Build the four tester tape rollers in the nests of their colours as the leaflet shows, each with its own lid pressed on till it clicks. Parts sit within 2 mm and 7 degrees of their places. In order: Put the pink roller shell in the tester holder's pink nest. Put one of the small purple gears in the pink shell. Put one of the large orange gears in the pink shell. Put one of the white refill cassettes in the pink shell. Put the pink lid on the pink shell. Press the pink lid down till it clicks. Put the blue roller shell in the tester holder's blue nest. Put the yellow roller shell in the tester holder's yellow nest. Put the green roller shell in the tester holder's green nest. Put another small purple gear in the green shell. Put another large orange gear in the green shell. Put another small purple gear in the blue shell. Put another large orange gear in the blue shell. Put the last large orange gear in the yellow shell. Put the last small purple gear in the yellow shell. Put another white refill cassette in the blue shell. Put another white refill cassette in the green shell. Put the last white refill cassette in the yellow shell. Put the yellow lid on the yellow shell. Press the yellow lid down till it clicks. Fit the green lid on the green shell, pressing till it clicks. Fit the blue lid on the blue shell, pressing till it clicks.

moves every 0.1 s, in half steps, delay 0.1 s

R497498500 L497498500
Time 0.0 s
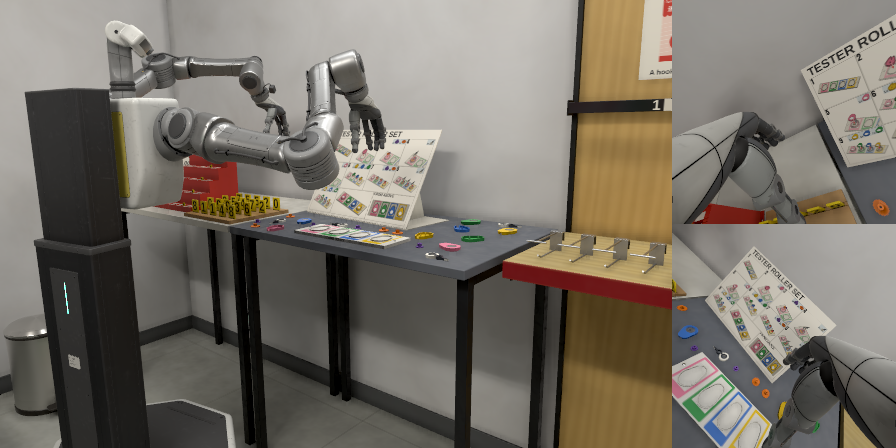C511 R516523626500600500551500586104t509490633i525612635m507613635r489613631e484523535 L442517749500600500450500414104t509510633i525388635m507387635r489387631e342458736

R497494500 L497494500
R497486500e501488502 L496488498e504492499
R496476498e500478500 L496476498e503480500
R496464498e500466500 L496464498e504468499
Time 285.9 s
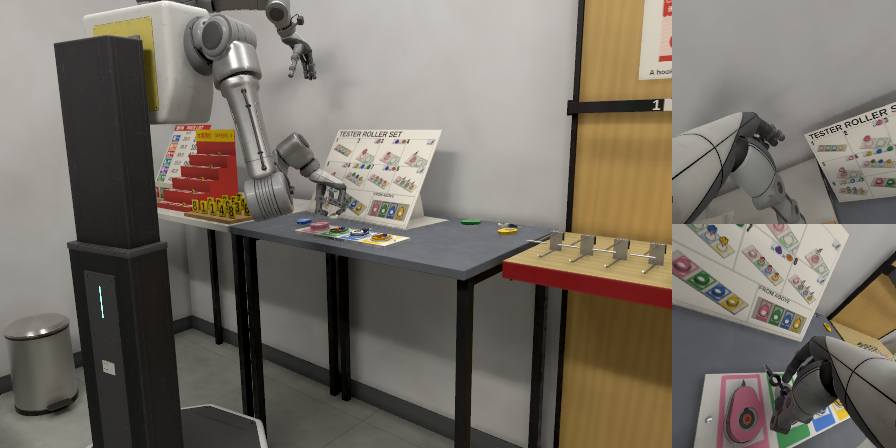C511 R493575650500600501599500514012t516531622i519570624m507549568r489546560e457547561 L468465740500600500449500414104t509510633i525388635m507387635r489387631e369405727

R513510463497540500500t501512496
R508516474499528498500t501512496
R504520485499516498500t501512496
R500520493500508500500t501510497i501489496
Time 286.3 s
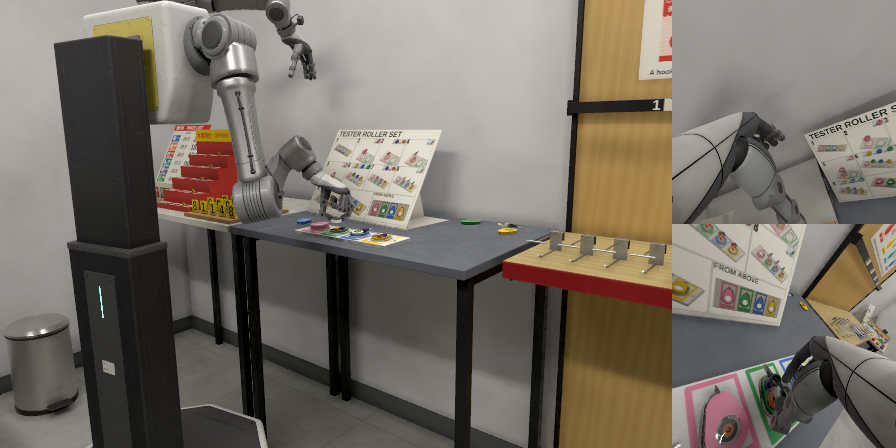C511 R496577644500600501599500489012t516531622i519570624m507549568r489546560e450549563 L468465740500600500449500414104t509510633i525388635m507387635r489387631e369405727

R498514497t500507498i500493497
R499506498t500506498i500494497
Rt500506498r500500501
Rt500506499m500499501
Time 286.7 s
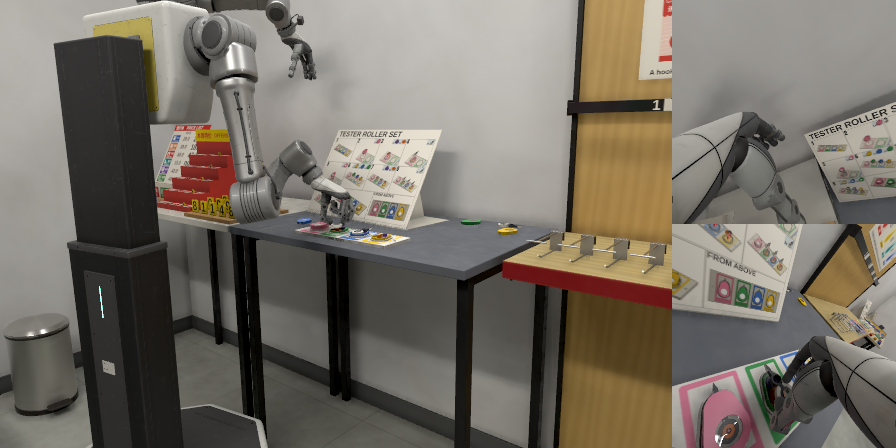C511 R496580643500600501599500487013t516531622i518571624m507549568r489546560e449549563 L468465740500600500449500414104t509510633i525388635m507387635r489387631e369405727

R497498500t500506498i501494498
hold
hold
R498500501500504500500
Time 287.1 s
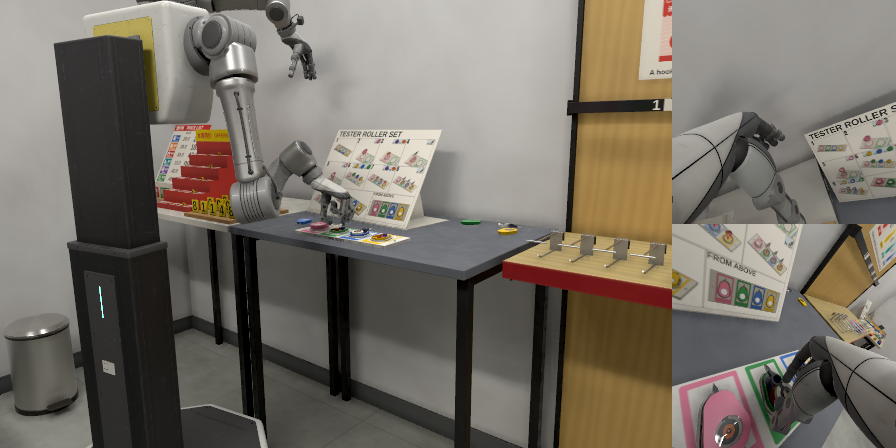C511 R496580643500600501599500487012t516531622i518571624m507548569r489546561e449549563 L468465740500600500449500414104t509510633i525388635m507387635r489387631e369405727

R498502501500508500500
R498504501
R500506500
R500508500
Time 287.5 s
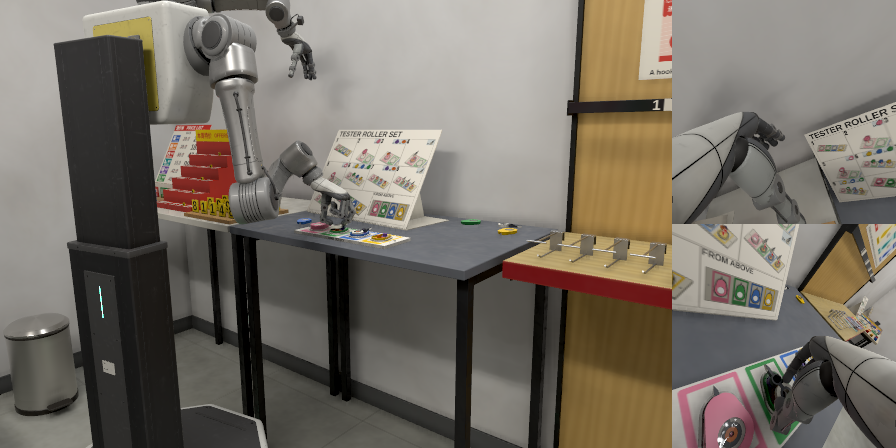C511 R496581644500600501599500483012t516531622i518571624m507548569r489546561e448549564 L468465740500600500449500414104t509510633i525388635m507387635r489387631e369405727

R499508498
hold
hold
Rt500507498i501493497
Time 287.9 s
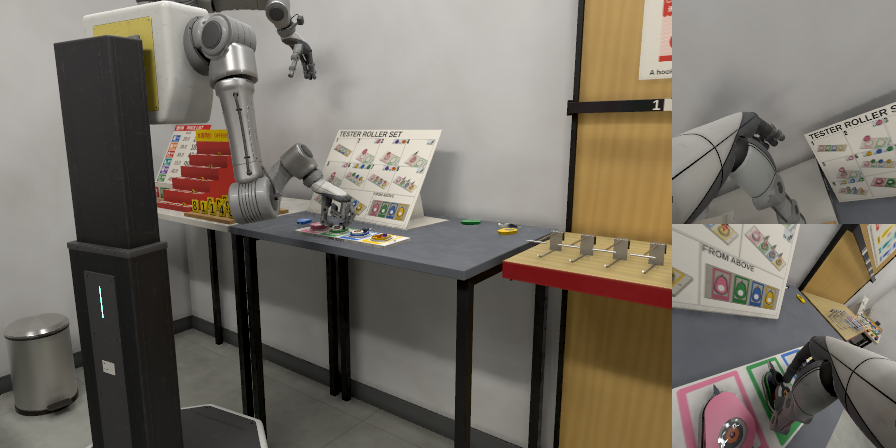C511 R496582644500600501599500484012t516531622i518571624m507548569r489546561e448549564 L468464740500600500449500414104t509510633i525388635m507387635r489387631e369405727

Rt500506499i501494498
Rt500508498i501492497m500501499
R497502500t500509498i501491497
R497506500t501510497i502490496r500500499
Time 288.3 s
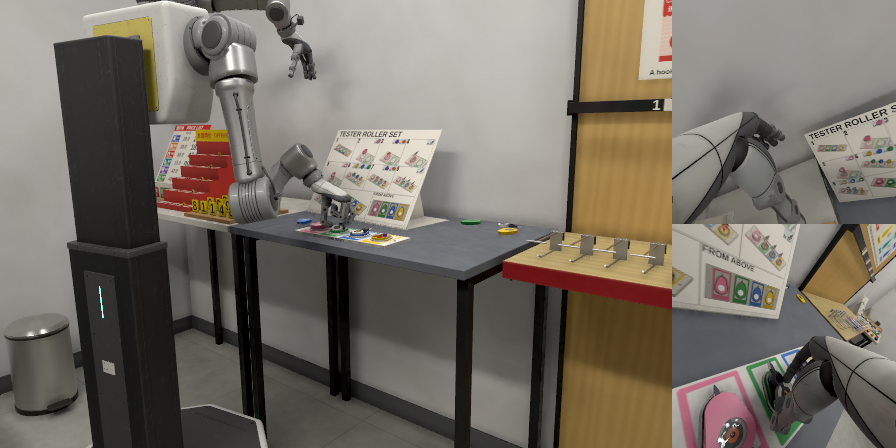C511 R496582644500600501599500484013t516531623i518570623m507549568r489546561e448549564 L468465740500600500449500414104t509510633i525388635m507387635r489387631e369405727

Rt501511497i502489496
Rt501513496i502488495
R497504500t501513496
Rt501513496
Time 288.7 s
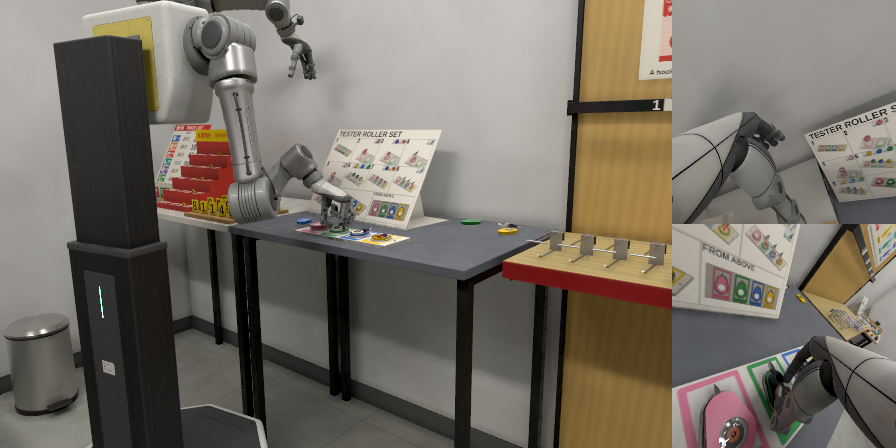C511 R496583644500600501599500484013t516531622i518570623m507549568r489546560e447549564 L468464740500600500449500414104t509510633i525388635m507387635r489387631e369405727

Rt501513496
R497504500500496500500t501513496e512498496
R497506500500488500500t501513496
R497506500500486500500t501512496
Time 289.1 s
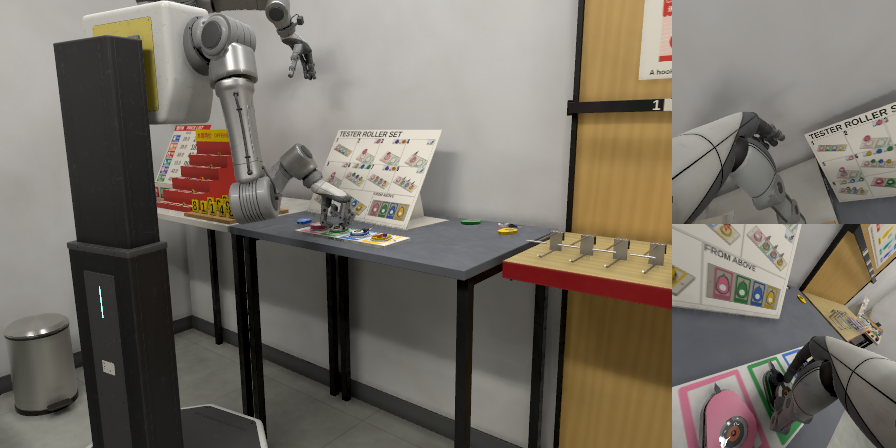C511 R496583644500600500599500485013t516531622i518571623m507549568r489546560e448549564 L468465740500600500449500414104t509510633i525388635m507387635r489387631e369405727

Rt501513496
R497504500500508500500t501512496
R499502498500526500500t501512497
R499502498498526501500t501513497
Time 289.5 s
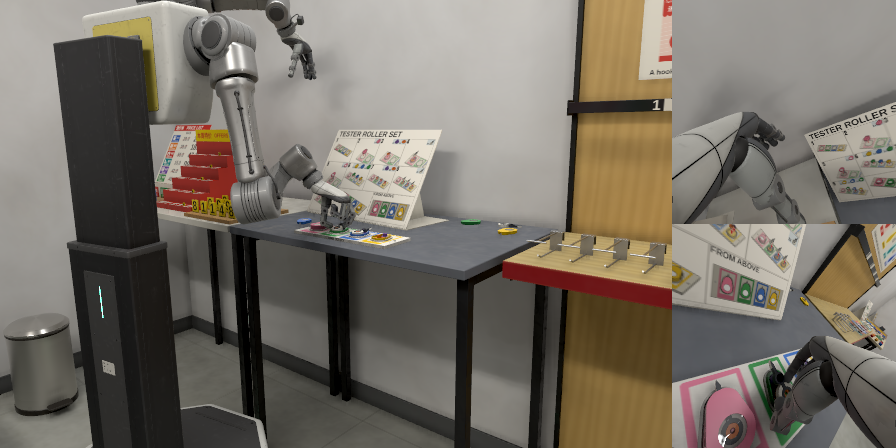C511 R496583644500600500599500486013t516531622i518571623m507549568r489546560e449549562 L468464740500600500450500414104t509510633i525388635m507387635r489387631e369405727

R499502498498514501500t501513497
R497502500500500500500t501513496
R496500498502488499500t501512496
R496500498500486500500t500512496
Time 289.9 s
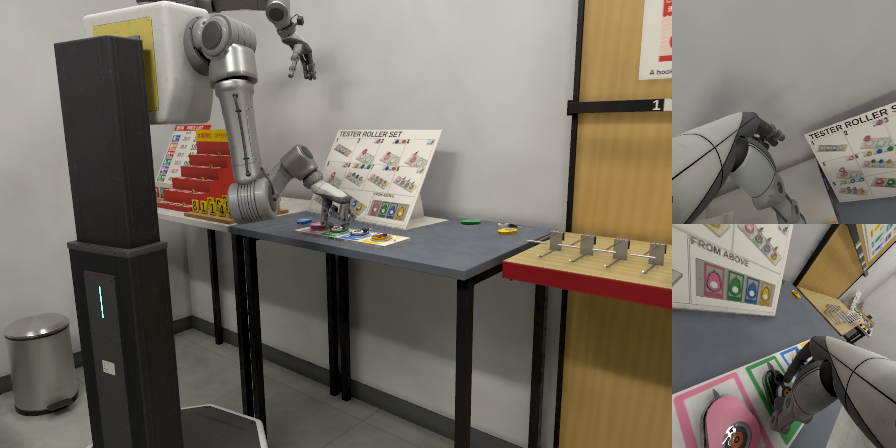C511 R496583644500600500598500478013t516531622i518571624m507549568r489546560e447550567 L468465740500600500449500414104t509510633i525388635m507387635r489387631e369405727

R497498500t500512496
Rt500510497i502489496
Rt500511496i502488495
Rt500510497i502489496
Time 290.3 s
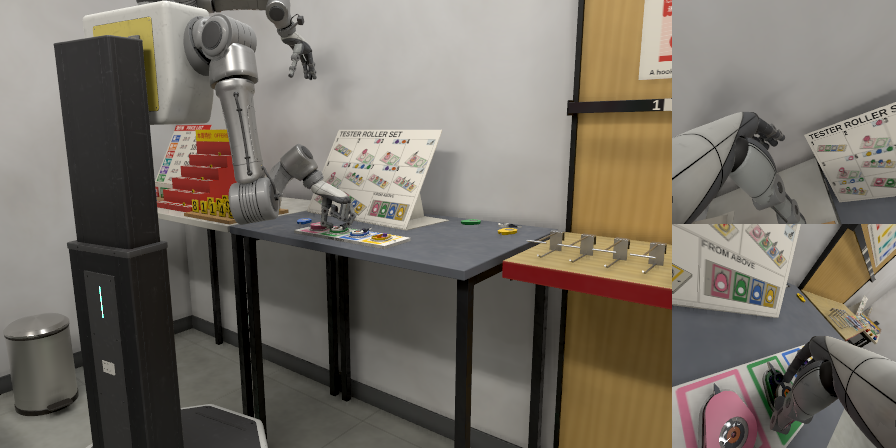C511 R496583644500600500599500483013t516531622i518571624m507549568r489546560e448549565 L469464740500600500449500414104t509510633i525388635m507387635r489387631e369405727

Rt500511496i502488495
Rt500511497
Rt500505499i501494498
Rt500499500i501500500
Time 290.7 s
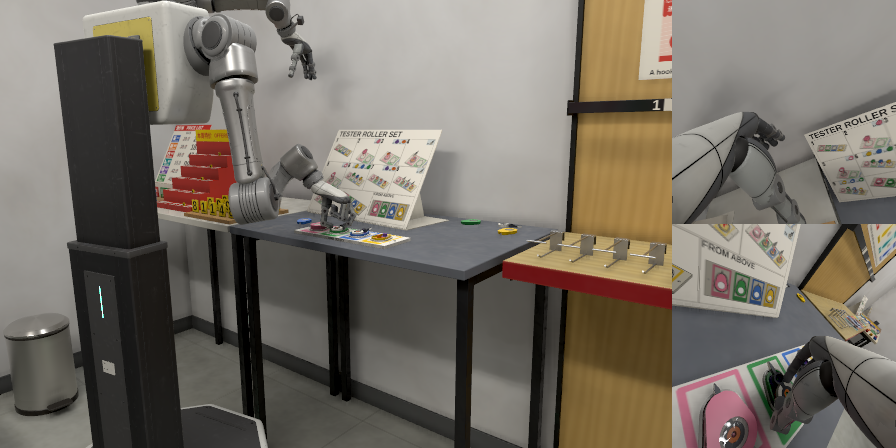C511 R496583644500600500599500483013t516531622i518571624m507549568r489546560e448549564 L468464740500600500449500414104t509510633i525388635m507387635r489387631e369405727

Ri500501500
hold
Rt500498500i499502500
Rt500498500i500502500
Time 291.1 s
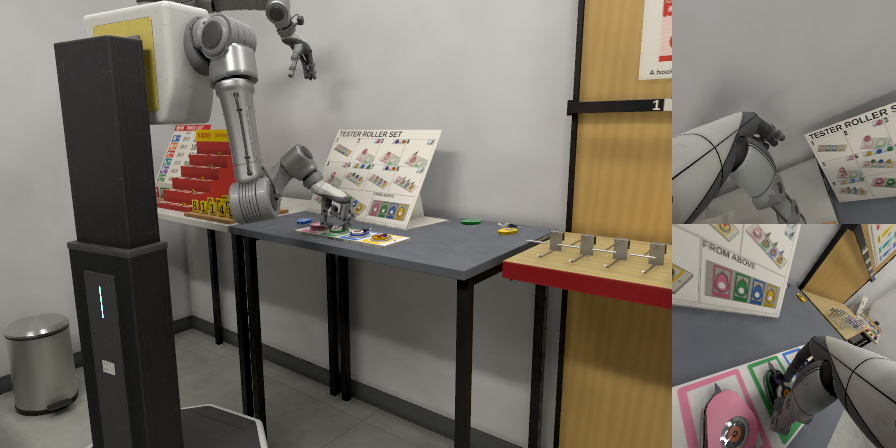C511 R496583644500600500599500483014t516530622i518572624m507549568r489546560e448549565 L468465740500600500449500414104t509510633i525388635m507387635r489387631e369405727

Rt499494500i499505500m500499502r500499502
Rt499494500i499505500m500499506r500498505
Rm500499506r500497507
Rm500500507r500498507
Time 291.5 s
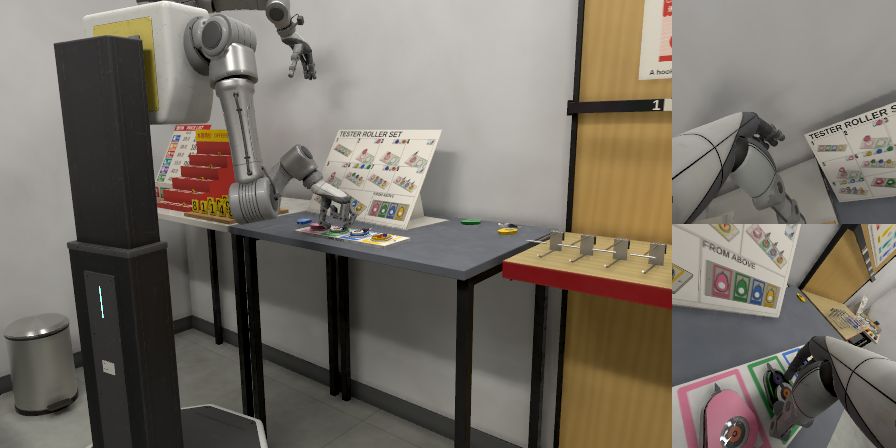C511 R496583644500600500599500483022t515525622i517577624m507548572r489545563e448549564 L468464740500600500449500414104t509510633i525388635m507387635r489387631e369405727

Rm499500506r500499506
Rm499499505r500500504
hold
hold
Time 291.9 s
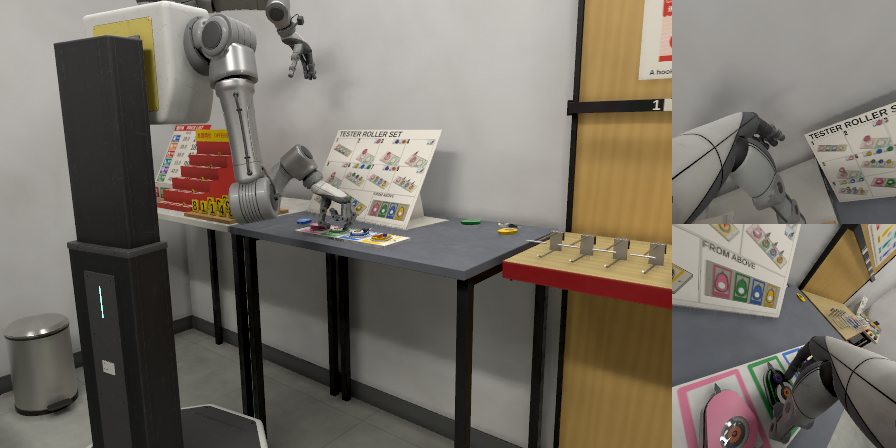C511 R496583644500600500599500483023t515523622i517578624m506547579r489543571e448549564 L468464740500600500449500414104t509510633i525388635m507387635r489387631e369405727

R499496498m500500501
hold
R497490500
R497486500
R496480495
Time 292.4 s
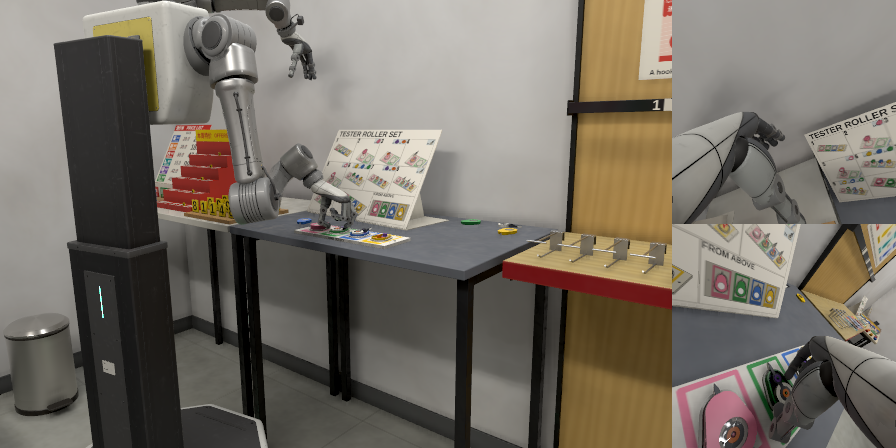C511 R496582644500600500599500483023t515523622i517578624m506547580r489543571e448549565 L468465740500600500449500414104t509510633i525388635m507387635r489387631e369405727

R497474490e509498496
R497474485
R495480486
R496486491
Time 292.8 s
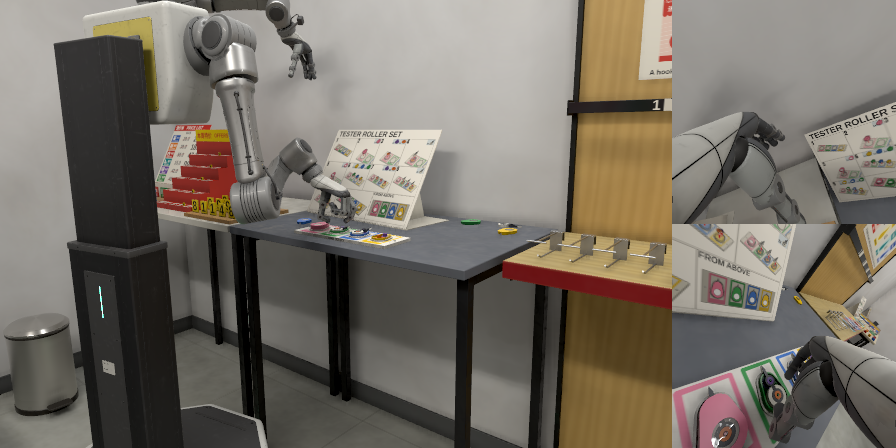C511 R496578642500600500599500483023t515523622i517578624m506547580r489543571e449549564 L468465740500600500449500414104t509510633i525388635m507387635r489387631e369405727

R498492494
R498496497
hold
hold
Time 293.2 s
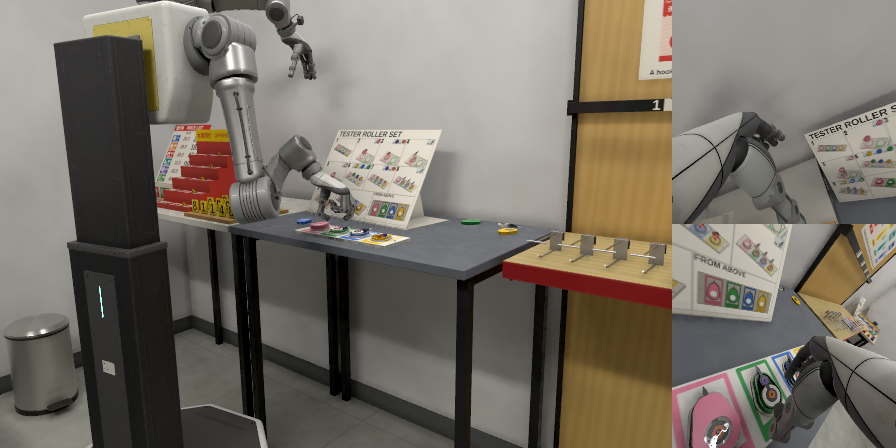C511 R496576641500600500599500483023t515523622i517578624m506547580r489543571e448549563 L468465740500600500449500414104t509510633i525388635m507387635r489387631e369405727

hold
B500496500
B500487500
B500475500
B500462500
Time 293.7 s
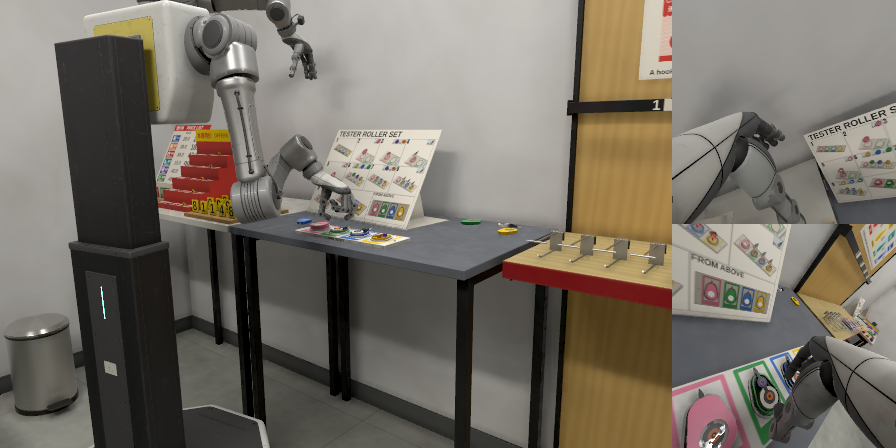C511 R497576640500600499599500483023t515523622i517578624m506547580r489543571e450549562 L470464739500600500450500414104t509510633i525388635m506387635r489387631e370405726

B499451500
B499443500
B499439500
B499439500
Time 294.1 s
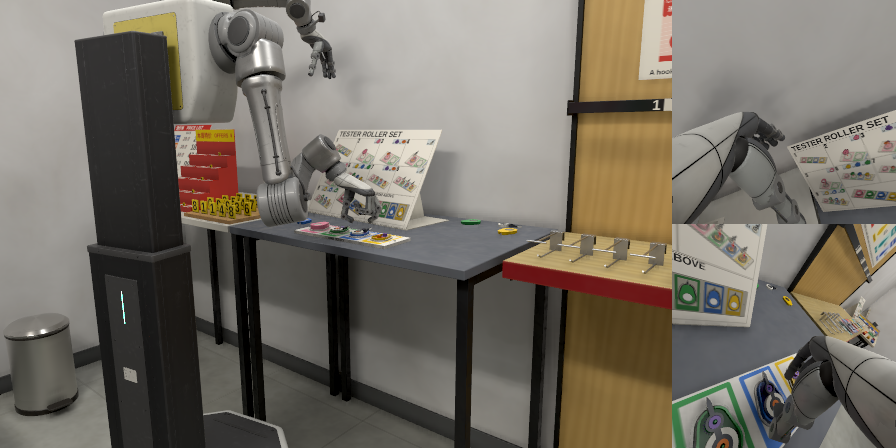C511 R516576628500600500599500483023t515523622i517578624m506547580r489543571e466549552 L489465727500600500449500414104t509510633i525388635m507387635r489387631e387405716

B499441500
B500446500
B500453500
B500464500
